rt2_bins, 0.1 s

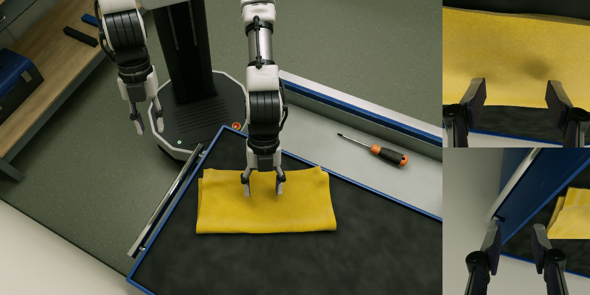R 632 -186 1118, 36 -7 -93, 19 98 0, 32. L 813 26 1001, 43 -11 -90, 25 97 0, 62. Camera 1087 -117 1766, -47 9 -88, 28 96 -5

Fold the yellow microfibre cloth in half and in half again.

0 128 128 128 128 128 128 171 127 129 128 128 128 128 89
